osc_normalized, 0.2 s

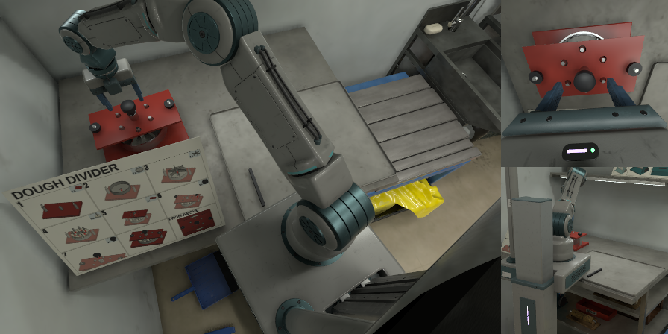R 637 263 172, 0 0 -100, -11 -99 0, 78. Base. Camera 18 224 809, 36 -24 -90, -51 -86 2

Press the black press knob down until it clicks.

[0.001, -0.006, 0.076, 0.000, 0.000, 0.000, -0.42, 0.000, 0.000, 0.000]
